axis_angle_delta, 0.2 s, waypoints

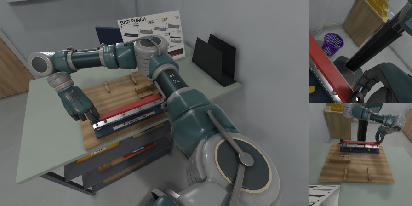R 488 -125 913, 0 0 -100, -100 3 0, 21, tips 15 26 124, 24 62 125, 6 62 126, -10 43 56, -22 41 51. Base. Camera 106 -61 1347, 43 -48 -76, -75 -67 0

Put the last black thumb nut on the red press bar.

position: 0.0 0.0 -0.1; rotation: -0.05 -0.04 -1.00 6.5; gripper: 0.6; thumb: 0.2 1.8 -0.5; index: -0.2 -1.0 -0.4; middle: 0.0 -0.7 -0.3; ring: 0.0 0.0 0.0; little: 0.0 0.0 0.0
base: 0.0 0.0 0.0
